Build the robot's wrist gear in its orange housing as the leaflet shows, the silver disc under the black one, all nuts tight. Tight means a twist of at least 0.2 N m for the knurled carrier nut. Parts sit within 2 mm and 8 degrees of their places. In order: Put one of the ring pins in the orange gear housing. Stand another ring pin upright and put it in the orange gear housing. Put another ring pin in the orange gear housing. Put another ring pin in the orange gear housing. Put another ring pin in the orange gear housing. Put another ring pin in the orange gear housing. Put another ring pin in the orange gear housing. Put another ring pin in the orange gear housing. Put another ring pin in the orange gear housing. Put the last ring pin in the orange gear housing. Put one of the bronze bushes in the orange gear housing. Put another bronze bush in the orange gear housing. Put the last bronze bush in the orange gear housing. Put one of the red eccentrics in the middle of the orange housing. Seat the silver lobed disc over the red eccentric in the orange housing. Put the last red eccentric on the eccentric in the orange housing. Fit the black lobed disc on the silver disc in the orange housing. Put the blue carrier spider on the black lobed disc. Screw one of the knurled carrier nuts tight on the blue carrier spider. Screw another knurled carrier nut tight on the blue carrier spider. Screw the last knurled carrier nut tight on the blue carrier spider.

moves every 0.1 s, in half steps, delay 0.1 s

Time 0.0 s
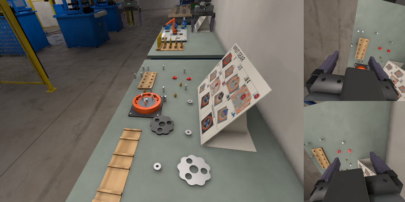C536 R568559493500600500598500482094e584425457 L466546506500600500598500482094e418423525

hold
B499501496
B497503486
B495507472
B492510458
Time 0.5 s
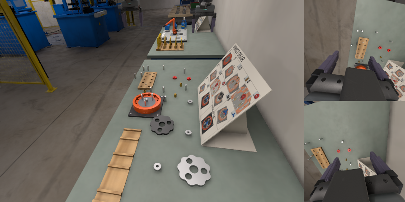C536 R569559487500600500598500478094e583425450 L468546504500600500598500478094e420423525

B490513447
B489515439
B488516433
B487517429
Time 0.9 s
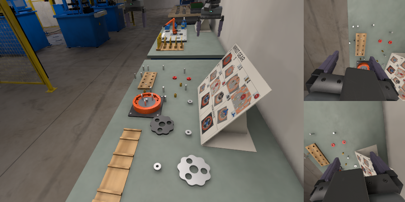C536 R570559456500600500591500458094e578425421 L475546494500600500591500458094e431423524

B487518428
B488517431
B489516436
B490513444
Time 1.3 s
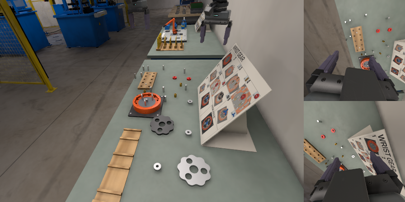C536 R564559425500600500580500440094e564425389 L480546482500600500580500440094e443423521

B492511455
B494508467
B496505480
B499501492
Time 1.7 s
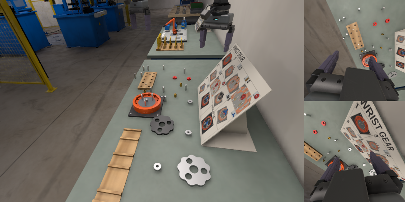C536 R560559413500600500575500433094e555425374 L481546477500600500575500433094e449423519

B500500494
B499500487
B498500476
B497500466
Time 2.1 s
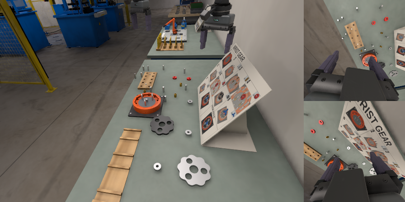C536 R559559407500600500572500430094e553425368 L483546475500600500572500430094e453423517

B497500457
B496501449
B496501443
B496501437
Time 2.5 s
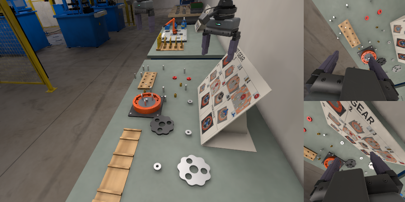C536 R553559382500600500558500419094e541425348 L489546462500600500558500419094e465423511

B495501431
B495500427
B494500424
B494501422
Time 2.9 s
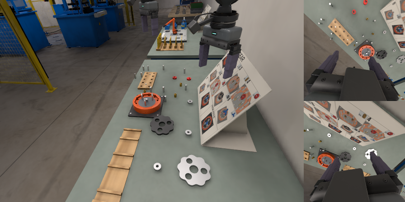C536 R541559355500600500541500409094e520425321 L494546446500600500541500409094e482423497

B494501422
B495501422
B495501423
B495501425
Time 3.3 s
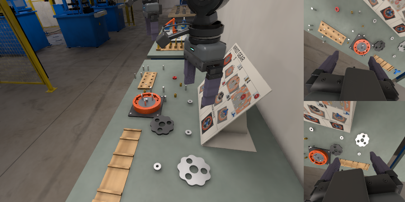C536 R516559324500600500515500401094e490425299 L496546425500600500515500401094e496423479

B495501428
B495501433
B495501439
B496500446
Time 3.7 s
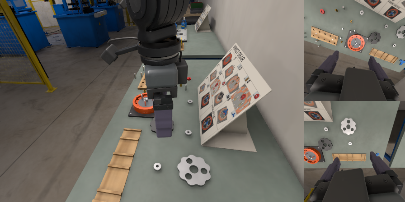C536 R495559308500600500497500400094e461425287 L493546410500600500497500400094e504423461

B497500453
B497500461
B498500470
B499500479
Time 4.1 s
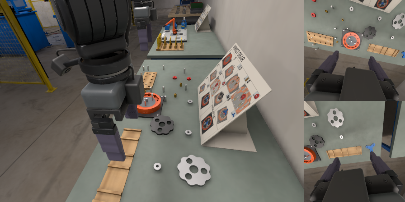C536 R478559298500600500483500401094e443425282 L490546400500600500483500401094e508423449

B499500488
hold
hold
hold
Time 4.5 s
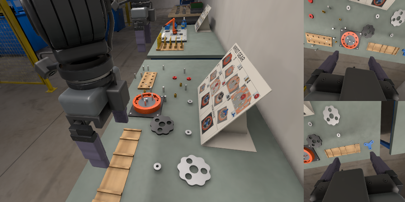C536 R476559297500600500482500402094e440425281 L489546399500600500482500402094e508423448

hold
hold
R500504500 L500504500
R500514500e500514500 L500514500e500516500
R500530500e498532499 L500530500e500532500
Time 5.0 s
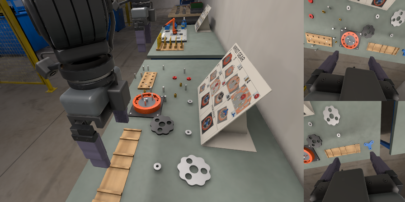C536 R476559297500600500482500402094e440426281 L489547399500600500482500402094e508424447

R499542502e500542500 L499542502e500542500
R500544500e502542501 L500544500e500542500
R500536500e497538501 L500536500e500538500
R500522500e496524499 L500522500e499522502
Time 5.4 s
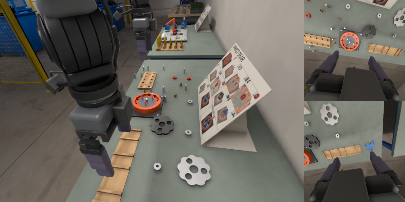C536 R476569297500600500482500402094e440436281 L489556399500600500482500402094e508434448

hold
hold
hold
hold
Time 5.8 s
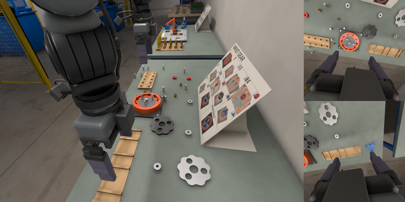C536 R476570298500600500482500402094e440437281 L489558399500600500482500402094e508434448

hold
L498500499
L495500496499498502500
L490502492497494503500
L484504486494492504500
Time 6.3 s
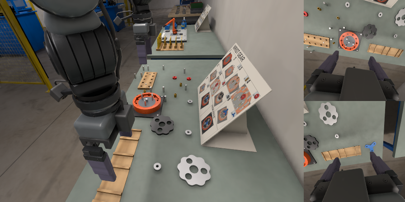C536 R476570298500600500482500402094e440437281 L488558398499600499484499401094e508435448

L475506481493488508500
L467506474490484509500e513532511
L462506470490480511500
L455504466489476515500
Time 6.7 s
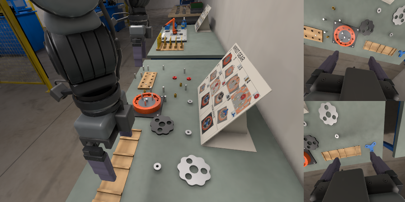C536 R476570298500600500482500402094e440437281 L480559392491599491499491400094e511441449

L453502459485470518500e515544518
L447500457485466520500e518554523
L446496454486462523500e513558519
L445492450487458527500e513560523
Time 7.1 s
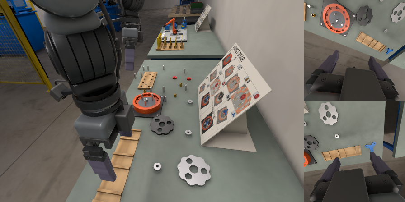C536 R476570298500600500482500402094e440437281 L470559383481596478524483405094e514452453

L447488446485454531500e511568525
L452482443487450533500e509572530
L455478447487446538500e504578533
L462474445490442541500e499584535
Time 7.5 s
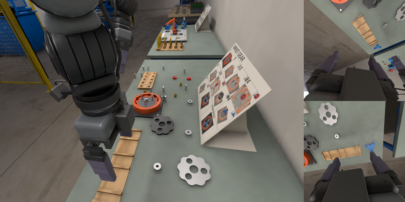C536 R476570298500600500482500402094e440437281 L459555371470586459563485424094e515468459

L472472446491440544500e493588538
L481472449494436549500e488588542
L494472456497434552500e481590544
L507474460498430554500e474590546
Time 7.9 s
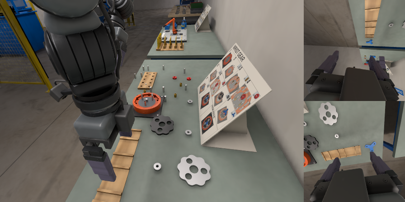C536 R476570298500600500482500402094e440437281 L455549359466572439592512463094e512487468

L517480468502428558500e466590550
L529486476503428560500e459588552
L542492483502426562500e452584553
L553494488500424561500e444582553
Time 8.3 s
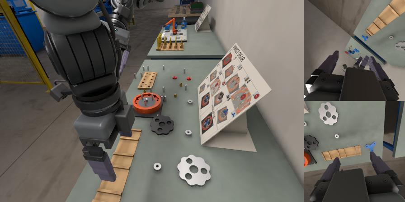C536 R476570297500600500482500402094e440437281 L461545354475559423582555516094e503507479

L563490490497424558500e437578548
L574476487491422556500e433572541
L589456488484420554500e428568532
L606438494476416553500e421566520
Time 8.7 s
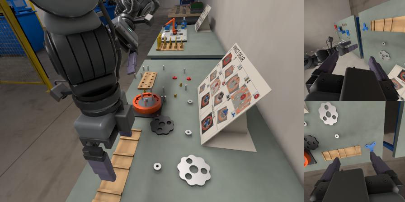C536 R476570298500600500482500402094e440437281 L478540351502548412530584546094e489523487

L620424507469410553500e417562508
L623422529469410553500e417556495
L619438555471412555500e417548489
L607462577474416559500e419540483
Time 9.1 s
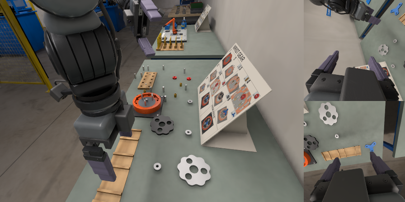C536 R476570298500600500482500402094e440437281 L507524360548539421458589518094e471535487

L589490592475422561500e422534482
L570516604476426566500e424528482
L550542619478428571500e425524485
L530570629481428574500e425518489
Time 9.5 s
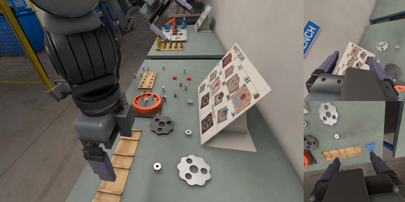C536 R476570298500600500482500402094e440437281 L520529382561554442424560476094e451542484

L507592633483430575500
L486606633488436572500
L474612633495442566500
L463612627499446559500
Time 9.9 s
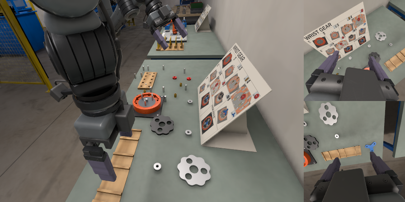C536 R476570298500600500482500402094e440437281 L517552412547580463427512433094e432544484

L457606627504450550500
L453598626510456546500
L451590620514462539500
L451578614516468533500e466488545
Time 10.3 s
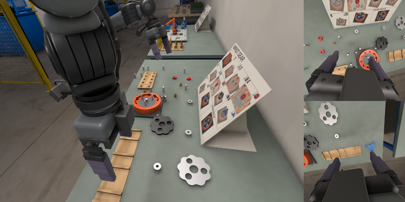C536 R476570298500600500482500402094e440437281 L506574439525595480454494412094e421542492

L451566608515472530500e464488536
L453554596514474526500e469488534
L459540583514478520500
L463532572511482517500
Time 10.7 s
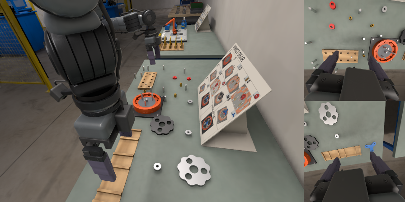C536 R476570298500600500482500402094e440437281 L496586461508599494473497404094e413539499

L470524557508486513500
L476516538507490511500
L485510526506494506500
hold
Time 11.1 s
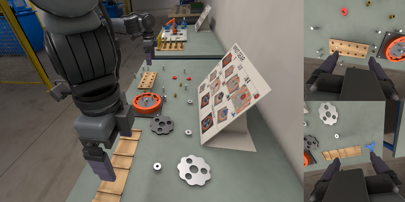C536 R476570298500600500482500402094e440437281 L490590471500600500482500402094e410538503

L499502504
hold
hold
hold
hold
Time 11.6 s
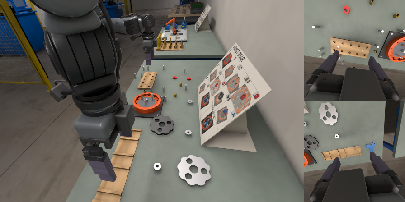C536 R476570298500600500482500402094e440437281 L490591471500600500482500402094e410538503

R503500499501498496500
R507502498500496494500
R509504499501496492500
R513506498502496488500
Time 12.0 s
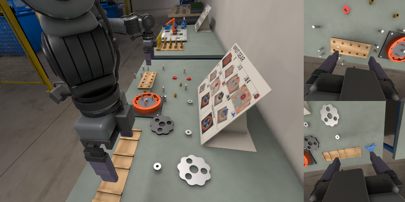C536 R478571297505600501485502401094e438437280 L490591471500600500482500402094e410538503

R518506496499494483500e462520483
R520506496499492478500e455526483
R523506495498490476500e451526483 Le498500495
R526504492496492475500e447532482
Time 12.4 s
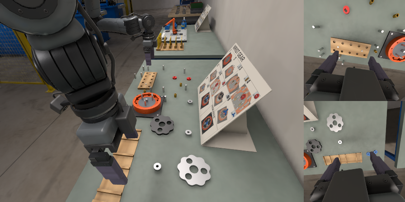C536 R483572296522598501492502400094e429442277 L490590471500600500482500402094e410538502

R529504491494492473500e440538484
R529504489491492471500e437544487 L500500500e500502500
R528500486489496471500e436546489
R527496482487498470500e430552493
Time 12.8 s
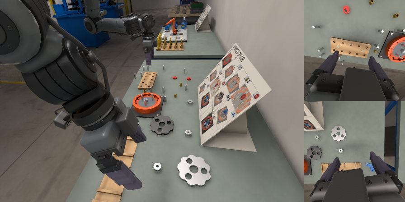C536 R489572294540592496496498400094e416451274 L490590471500600500482500402094e410537502

R524498481482500471500e427560498
R517498481479502474500e429568503
R514496477476506477500e429572510
R506496475477510482500e430580519
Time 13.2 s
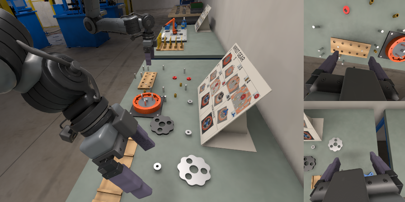C536 R493572289557580482493484402094e400466274 L490591471500600500482500402094e410538502

R498500476477514486500e433578524
R490502480475516492500e437582531 L500500500
R482506485478518497500e442586539
R473512491480520502500e448588548
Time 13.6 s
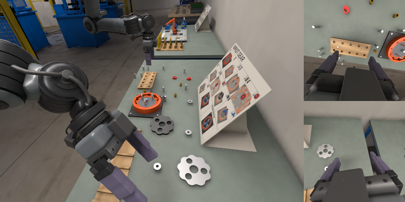C536 R491572284558572462480468408094e386484281 L490591471500600500482500402094e410538502

R467518497485520507500e454588554
R463524511491520514500e463586559
R459528520494520517500e469584566
R457530532499518521500e478582571
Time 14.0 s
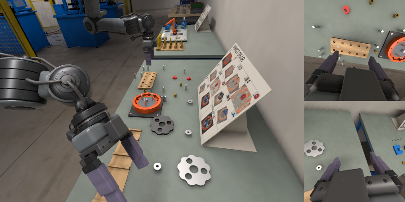C536 R483577286545573448469458415094e377503294 L490591471500600500482500402094e409537502

R457534547506516525500e484576571
R460534556511514525500e493570571
R463534566515510524500e498564573
R468532576521506524500e503556573
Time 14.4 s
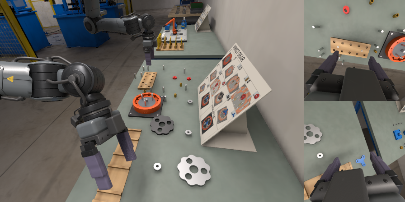C536 R473585298524584451469459414094e374520311 L490591471500600500482500402094e410538502

R474528582524504523500e508550570
R479524586525502521500e513546568
R484520590528498518500e513540566
R487514588528496516500e514536564
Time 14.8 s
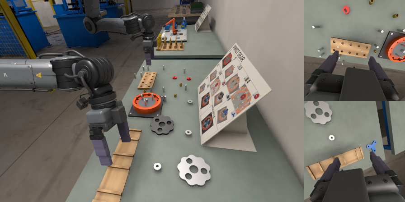C536 R468591320508595471474474407094e376530327 L490591471500600500482500402094e409537502

R493510584527496513500e514530558
R497504577526496511500e514524551
R499500571523494508500e514518547
R500500563521494505500e514514541
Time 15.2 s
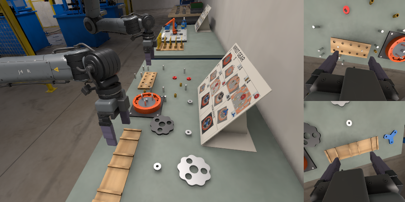C536 R467591335502599488479489403094e379535339 L490590471500600500482500402094e410538502

R501498553518496504500
R503496541514498503500
R501496528510498501500
R501498515506498502500
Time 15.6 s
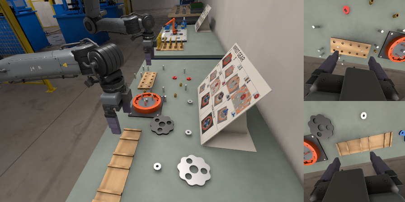C536 R467591345500600499481499402094e381537346 L490591471500600500482500402094e409537502

R500500506
hold
hold
hold
L499500489500500500460
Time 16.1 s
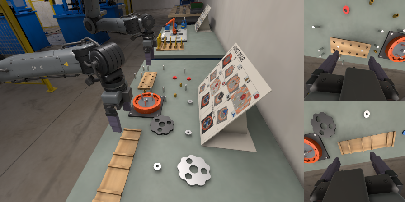C536 R467591346500600500482500402094e381538346 L490591471500600500482500402094e409537502

L498500476500500500460
L496504454500500500460
L497510434500500500460
R501500498 L495526420499500502460
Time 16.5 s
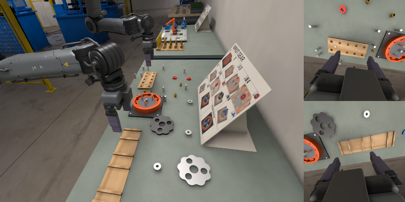C536 R467591346500600500482500402094e381538346 L489591464500600500482500402070e414538504

L495542416499500502464
L494556420
L495566435498500499500
L498564457
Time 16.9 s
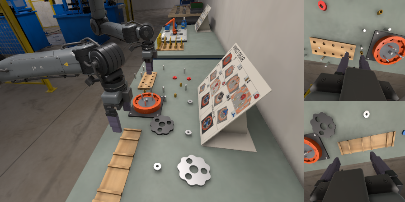C536 R467591346500600500482500402094e381538346 L489602446499600501482500402027e418541494

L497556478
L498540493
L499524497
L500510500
